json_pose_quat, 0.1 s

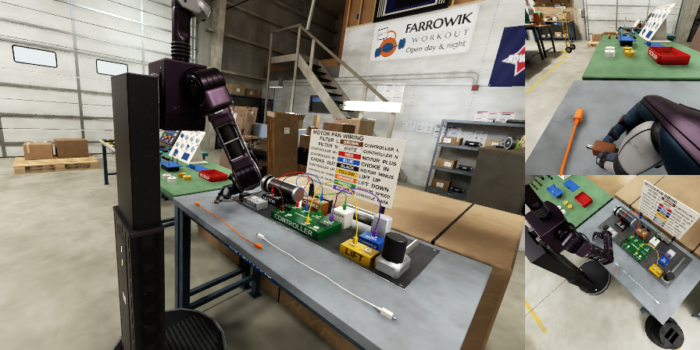R 260 71 41, -60 18 -78, 29 96 0, 3, tips 12 26 104, 14 48 106, 5 37 57, -8 34 51, -18 33 46. Base. Camera -320 -919 463, 63 74 -24, 77 -63 8
{"arm": {"position": [0.260, 0.071, 0.041], "rotation": [0.329, -0.139, -0.933, -0.049], "gripper": 0.003, "thumb": [0.012, 0.026, 0.104], "index": [0.014, 0.048, 0.106], "middle": [0.005, 0.037, 0.057], "ring": [-0.008, 0.034, 0.051], "little": [-0.018, 0.033, 0.046]}, "base": [0.000, 0.000, 0.000]}

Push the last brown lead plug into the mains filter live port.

{"arm": {"position": [0.277, 0.062, 0.083], "rotation": [0.262, -0.163, -0.950, -0.047], "gripper": 0.000, "thumb": [0.014, 0.035, 0.102], "index": [0.015, 0.039, 0.102], "middle": [0.005, 0.037, 0.055], "ring": [-0.008, 0.034, 0.049], "little": [-0.017, 0.033, 0.045]}}
